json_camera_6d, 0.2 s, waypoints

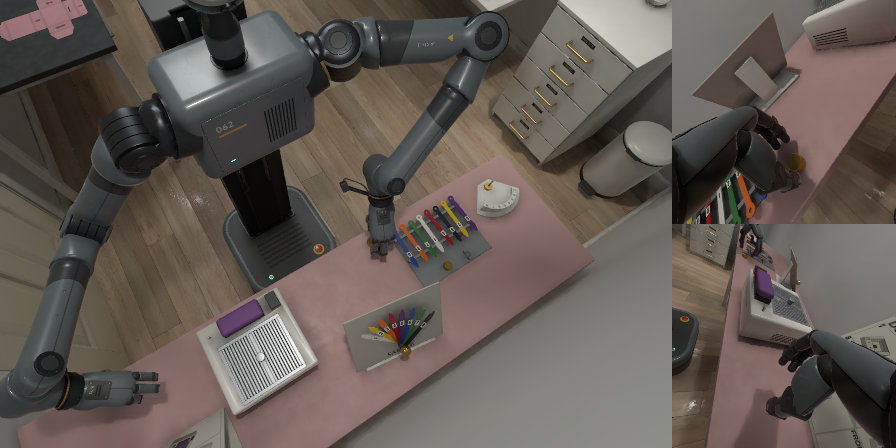R -442 351 846, -2 38 92, 100 3 1, 52, tips 17 12 124, 27 81 125, 6 81 125, -13 40 66. L 105 42 1068, -3 37 93, -20 -91 36, 45, tips 17 -16 124, 26 -78 125, 6 -77 124, -13 -40 67. Base. Camera 1043, 3 -38 -92
{"right": {"position": [-0.442, 0.351, 0.846], "rotation": [0.027, -0.923, 0.383, 0.999, 0.033, 0.010], "gripper": 0.052, "thumb": [0.017, 0.012, 0.124], "index": [0.027, 0.081, 0.125], "middle": [0.006, 0.081, 0.125], "ring": [-0.013, 0.040, 0.066]}, "left": {"position": [0.105, 0.042, 1.068], "rotation": [-0.980, 0.172, -0.100, -0.197, -0.911, 0.361], "gripper": 0.045, "thumb": [0.017, -0.016, 0.124], "index": [0.026, -0.078, 0.125], "middle": [0.006, -0.077, 0.124], "ring": [-0.013, -0.040, 0.067]}, "base": [0.000, 0.000, 0.000]}

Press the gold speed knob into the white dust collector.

{"right": {"position": [-0.442, 0.351, 0.846], "rotation": [0.027, -0.923, 0.383, 0.999, 0.033, 0.010], "gripper": 0.052, "thumb": [0.017, 0.012, 0.124], "index": [0.026, 0.081, 0.125], "middle": [0.006, 0.081, 0.125], "ring": [-0.013, 0.040, 0.066]}, "left": {"position": [0.105, 0.043, 1.071], "rotation": [-0.980, 0.172, -0.100, -0.197, -0.911, 0.362], "gripper": 0.045, "thumb": [0.017, -0.016, 0.124], "index": [0.026, -0.078, 0.124], "middle": [0.006, -0.077, 0.124], "ring": [-0.013, -0.040, 0.067]}, "base": [0.000, 0.000, 0.000]}
